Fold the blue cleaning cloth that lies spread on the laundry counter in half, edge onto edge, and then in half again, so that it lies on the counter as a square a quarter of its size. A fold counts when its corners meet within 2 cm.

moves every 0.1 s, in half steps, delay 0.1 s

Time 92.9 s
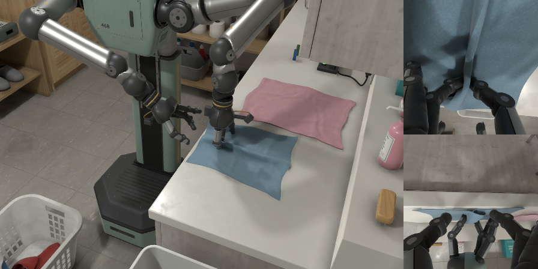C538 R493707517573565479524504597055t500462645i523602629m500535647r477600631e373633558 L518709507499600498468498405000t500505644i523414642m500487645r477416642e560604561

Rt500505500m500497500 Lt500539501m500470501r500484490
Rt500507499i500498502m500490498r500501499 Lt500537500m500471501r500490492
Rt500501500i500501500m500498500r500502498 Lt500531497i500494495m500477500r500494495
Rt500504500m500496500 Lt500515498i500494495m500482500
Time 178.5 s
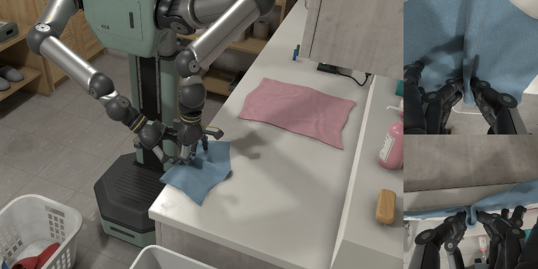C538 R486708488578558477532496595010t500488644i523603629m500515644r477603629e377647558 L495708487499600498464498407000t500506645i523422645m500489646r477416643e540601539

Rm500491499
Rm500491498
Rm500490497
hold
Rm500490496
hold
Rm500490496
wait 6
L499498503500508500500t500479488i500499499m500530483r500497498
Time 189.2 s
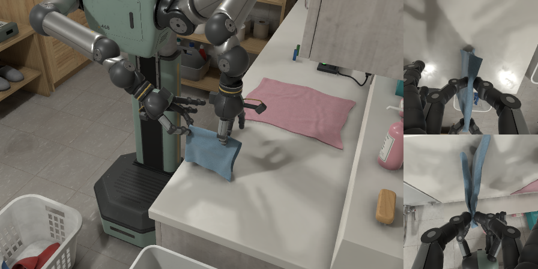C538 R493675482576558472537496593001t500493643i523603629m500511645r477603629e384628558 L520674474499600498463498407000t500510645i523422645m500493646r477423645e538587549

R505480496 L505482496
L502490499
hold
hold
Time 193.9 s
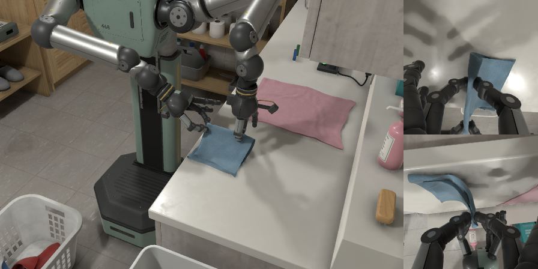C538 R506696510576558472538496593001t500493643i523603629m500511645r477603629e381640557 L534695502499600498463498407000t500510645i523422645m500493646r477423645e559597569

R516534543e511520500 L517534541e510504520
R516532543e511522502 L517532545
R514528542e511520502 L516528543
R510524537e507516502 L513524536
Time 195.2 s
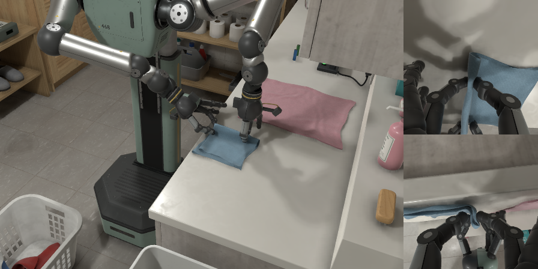C538 R512707523576559472537496593018t500483644i523603629m500519646r477603629e385646558 L540706514499600498463498407000t500510645i523422645m500493646r477423645e562597579

R499498503m500509501
Rm500509500
Rm500508500
hold
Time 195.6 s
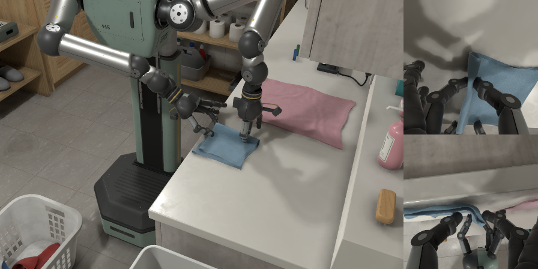C538 R512707523576558471538496592033t500477645i523603629m500528646r477603629e384647558 L540706514499600498463498407000t500510645i523422645m500493646r477423645e562597578

hold
hold
hold
R495498504 Lt500480489i500498499m500528483r500497499
R493496505 L500498504t500493495i500488494m500512492r500488494
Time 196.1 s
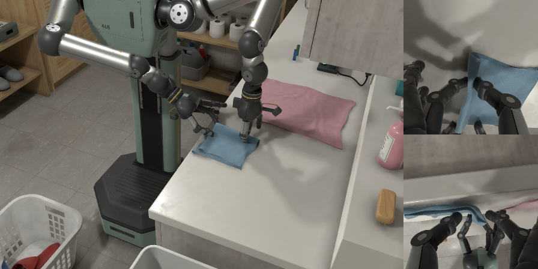C538 R512707523576558471538496592036t500477645i523603629m500531646r477603629e384647558 L540706514499600498463498407000t500510645i523422645m500493646r477422645e562597578

R488496509 L500496506t500509499i500482490m500492499r500484491
R483494513 L501494508t500514500i500483490m500484500r500483489
R478492515 L502492512t500516501i500487491m500482502r500486490
R474492516 L505490513t500511501i500491493m500488502r500490492
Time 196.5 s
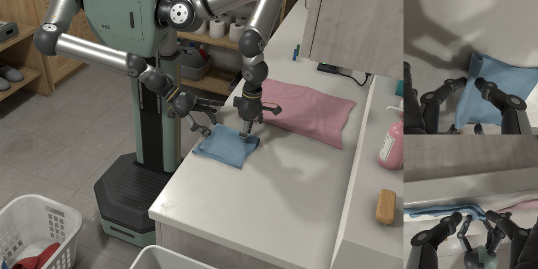C538 R509706525576558471538496592036t500477645i523603629m500531646r477603629e380646558 L540705516499600498463498407022t500521645i523403634m500481646r477404634e562596580

R466490519 L506482515t500504500m500496500r500494495
R464488518 L504472516i500497497
R469488514 L500460506m500501500
R477490513 L498452490500502500500
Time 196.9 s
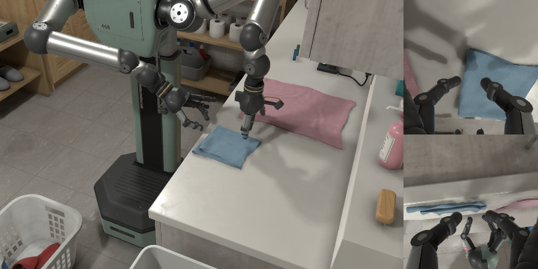C538 R502704528576558471538496592036t500477645i523603629m500531646r477603629e373645558 L541700518499600498463498407030t500525645i523398630m500477646r477398630e561593584

R479490512 L492454462
R474488512e479484501 L486460439500502500500
R476488509e479486501 L482474423
R478486508 L482488417500502500500
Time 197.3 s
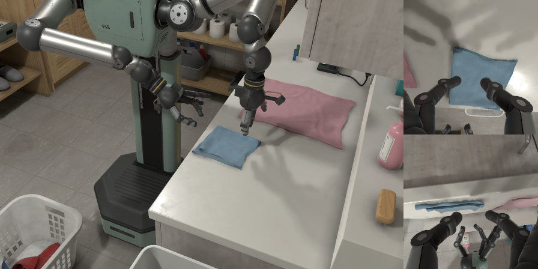C538 R497702530576558471538496592036t500477645i523603629m500531646r477603629e368643558 L539691505499600498462498408030t500525645i523398629m500477647r477398629e558593575

R478486510 L480500418
R478486510 L481506420
R479486512 L479516420
R478484510498500501500 L478522425498502501500
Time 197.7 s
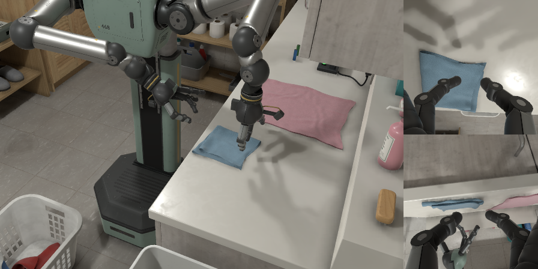C538 R492699532576558471538496592036t500477645i523603629m500531646r477603629e363641559 L535693487499600499461498408030t500525645i523398629m500477647r477398629e552596557

R479486508 L482526445
R484488508 L487522464497502499500
R492492507 L492512484
hold
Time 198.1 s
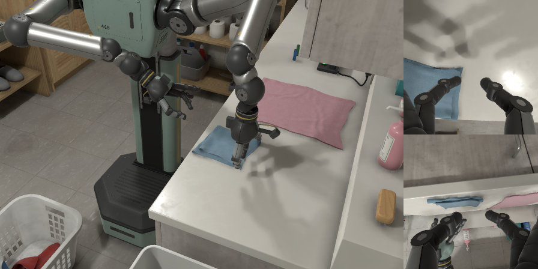C538 R489697533576558471538496592036t500477645i523603629m500531646r477603629e360640560 L532698477499600499460499408030t500525645i523398629m500477647r477398629e547598549

hold
hold
L500506504
L498516505
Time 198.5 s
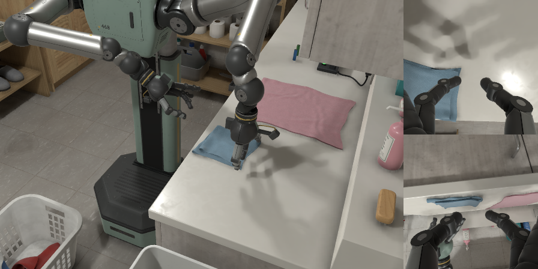C538 R489697533576558471538496592036t500477645i523603629m500531646r477603629e360640560 L532699477499600498460498408030t500525645i523398629m500477647r477398629e547598548

L498524507
R499498503 L498526505
L498524505
L498520505
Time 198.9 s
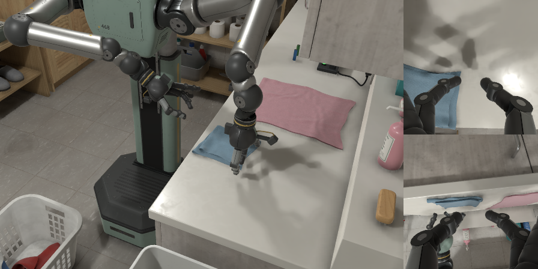C538 R489697533576558471538496592036t500477645i523603629m500531646r477603629e360640560 L532705478499600498460498408030t500525645i523398629m500477647r477398629e548601547

L499516503
L499512503
L499510503
L500508504
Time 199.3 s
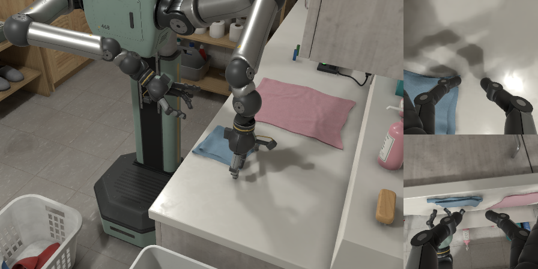C538 R489697533576558471538496592036t500477645i523603629m500531646r477603629e360640560 L531708478499600498460498408030t500525645i523398629m500477646r477398629e548603546

L499506503
hold
L497504499m500499501
L495504498
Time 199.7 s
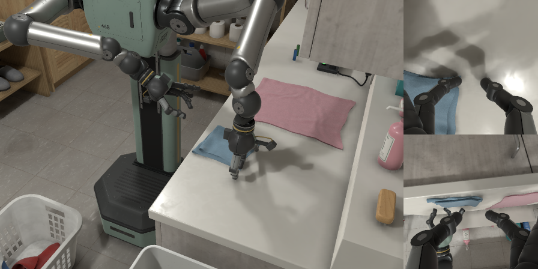C538 R489697533576558471538496592036t500477645i523603629m500531646r477603629e360640560 L531708478499600498460498408029t500525645i523398629m500478646r477398629e548603545

L491504499m500499501
L489504500m500498501
L489504500
L489504500m500498502
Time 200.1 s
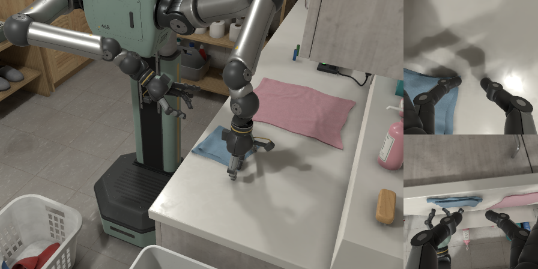C538 R489697533576558471538496592036t500477645i523603629m500531646r477603629e360640560 L530709477500600498460498409030t500525645i523398629m500477646r477398629e547602544

L490504502
L491504503
hold
hold
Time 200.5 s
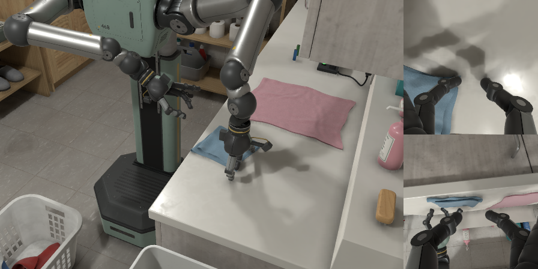C538 R489697533576558471538496592036t500477645i523603629m500531646r477603629e360640560 L528708477500600498460498408029t500525645i523398629m500478646r477398629e546602544

hold
R507498489502502499500t500492500m500498500 L497500503
R515498473505504496500t500488500m500502500 L497494503m500497502
R524500461507508495500t500486499m500506500 L500488504
R528500455507510495500t500486499m500509500 L500484504
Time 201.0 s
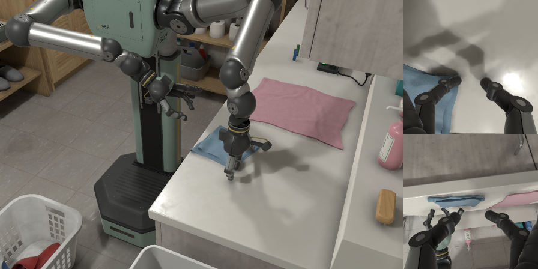C538 R491697529576558471540493591043t500470645i523603629m500531646r477603629e363641559 L528708477499600498460498409031t500525645i523398629m500476648r477398629e546602544

R533500456507510495500t500487499m500511500e540506494 L499484503m500500499
R534504455506512493500t500487500m500512500 L498488501m500501499
R535506457506512493500t500489500m500510500 L500490500m500502499
R536508459506510493500m500507500 L501492497
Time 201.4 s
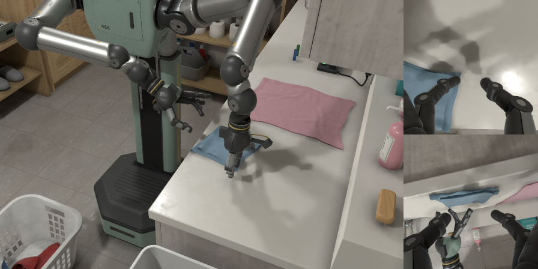C538 R499698518576556467547487587071t500455645i523603629m500544647r477603629e372644558 L528705476499600498460498408031t500525645i523398629m500476647r477398629e546601545

R538510460506510493500 L501492497
R539512462506512493500 L501494497
R530510472505510496500 L501496497
R521508482503506497500 L499496498
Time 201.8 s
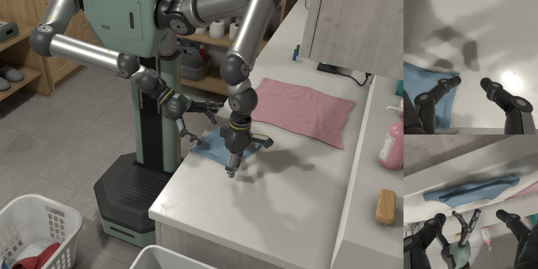C538 R507700509576555464553480582080t500450645i523603629m500549647r477603629e382649558 L529705475499600498460498408030t500525645i523398629m500477647r477398629e545600544

R509502490
R502500499
hold
hold
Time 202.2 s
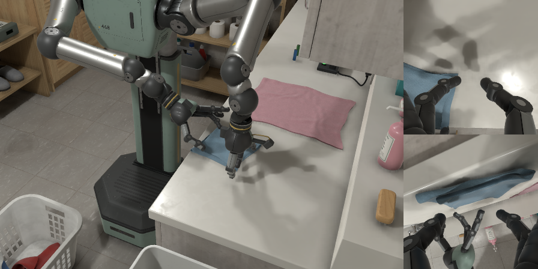C538 R509701507576554464554479581081t500450645i523603629m500549647r477603629e384650558 L529704475499600498460498408030t500525645i523398629m500477647r477398629e545600544

R499504503 L501502502
R499512503 L501508502
R499516503 L499510503
R499514503 L500510504
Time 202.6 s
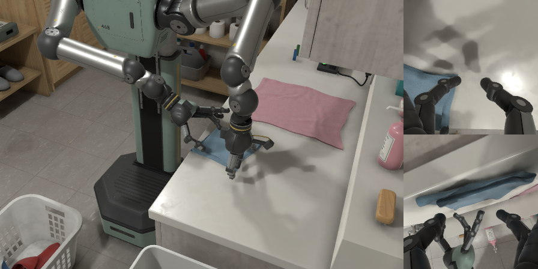C538 R509703507576554464554479581081t500450645i523603629m500549647r477603629e384651558 L529705475499600498460498408030t500525645i523398629m500477647r477398629e545601544

R499512503 L500510504
R499510503 L500510504
R499508503 L499508503
R499506503 L499504503
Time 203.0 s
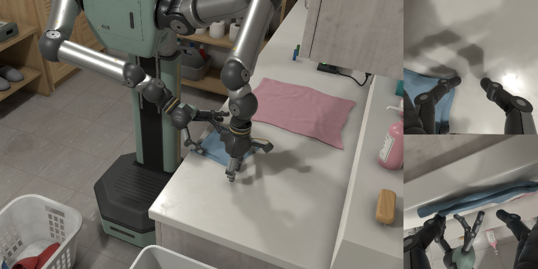C538 R509706507576554464554479581081t500450645i523603629m500549647r477603629e384652559 L529708475499600498460498408030t500525645i523398629m500477647r477398629e545602543

L499504503
L498504501m500499500
L496504500
Rt500499500 L494502500
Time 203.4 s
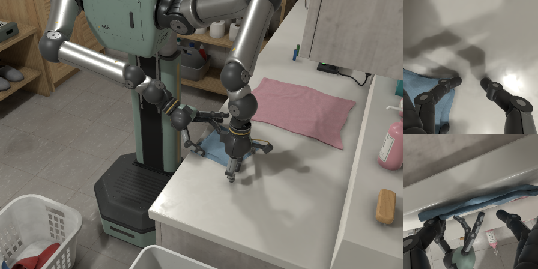C538 R509707507576554464554479581081t500450645i523603629m500549647r477603629e385653559 L528709475499600498460498408029t500525645i523398629m500477646r477398629e545602542

L492502501m500499501
L490502502
L490502502
R499500503 L489502500
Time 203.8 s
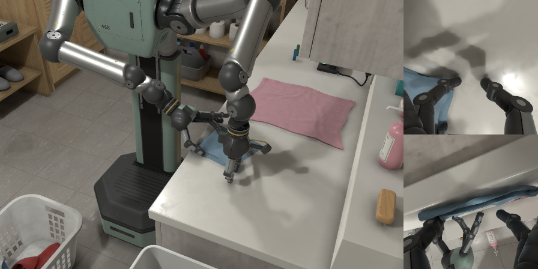C538 R509707507576554464554479581081t500450645i523603629m500549647r477603629e385653559 L527709474499600498460498408029t500525645i523398629m500478646r477398629e544602542

Rt500499501 L489502500m500498502
L490502502
R499500503502500499500 L493502503
Rt500499500 L495502504
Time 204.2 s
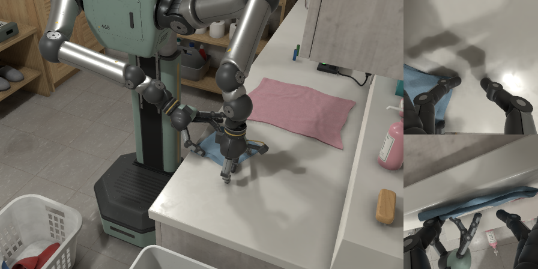C538 R509707507576554463554479581081t500450645i523603629m500549647r477603629e385653559 L525708474499600498460498408030t500525645i523398629m500477646r477398629e543602541

hold
Rt500499500 L497504503
hold
hold
L500496504
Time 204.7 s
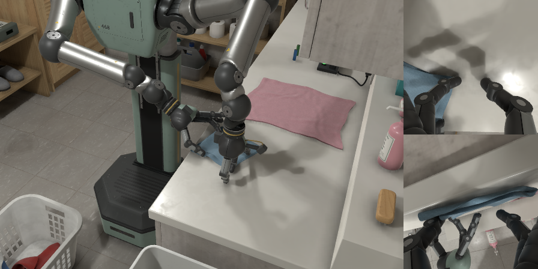C538 R509707507576554464554479581081t500449645i523603629m500549647r477603629e385653559 L524708474500600498460498409029t500525645i523398629m500478646r477398629e543602541

L500486504
Rt500499499 L496470506m500498501
L489458511m500500499
L479460518m500501499
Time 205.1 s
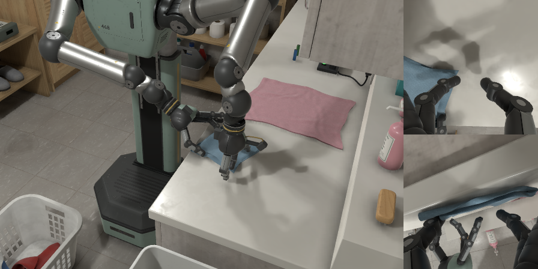C538 R509707507576554464554479581081t500450645i523603629m500549647r477603629e384653559 L523703474499600498460498408031t500525645i523398629m500476648r477398629e543599543

Rt500498500 L473468525
R499500503 L470478524
L476486522
L486492514
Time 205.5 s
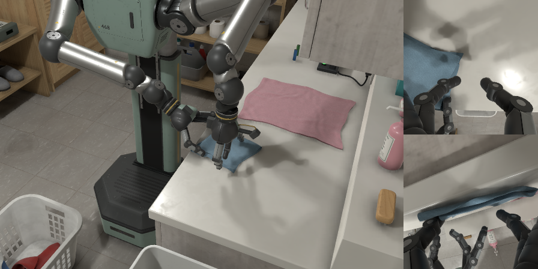C538 R509707507576554464554479581082t500449645i523603629m500549647r477603629e385653559 L518698479499600498460498408030t500525645i523398629m500477647r477398629e544596546

hold
hold
hold
hold
R493484505e495484498 L495498508500506500500t500502500m500498500
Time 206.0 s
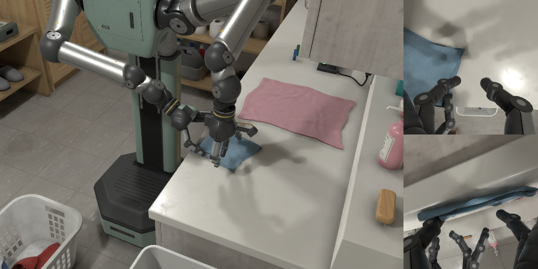C538 R509707507576554464554479581082t500449645i523603629m500549647r477603629e385653559 L517698479499600498460498408030t500525645i523398629m500477647r477398629e544596546

R485470510 L491498516500514500500
R465464521t500500501 L487496528498524501500
R447468530t500501500 L482496537498532501500
R442476534 L479496540498536501500
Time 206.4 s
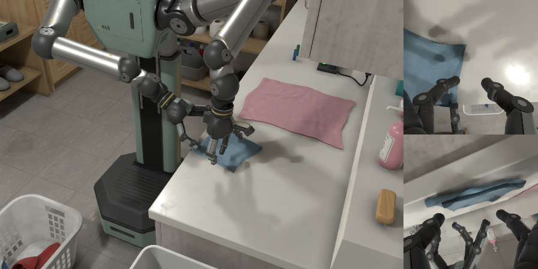C538 R503701511576554464554478581082t500448645i523603629m500549647r477603629e376649558 L515698484498600497445497417034t500526645i523398629m500475647r477398629e546595549

R446486533 L481496539498534501500
R455494528 L482498537498534501500
R462498523 L482498539500534500500
R471498519 L482498539501534502500
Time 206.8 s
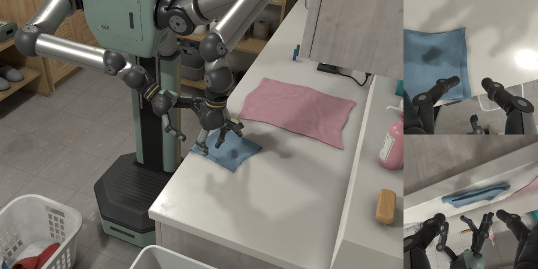C538 R493699516576554464554478581081t500449645i523603629m500549646r477603629e367648559 L511698491497600497427496432034t500527645i523398629m500475647r477398629e548595553

R478500515 L481498539499534503500
R485500510e488494502 L481500539499536503500
R490500508 L482500537498534501500
R493498505 L484500532498528501500
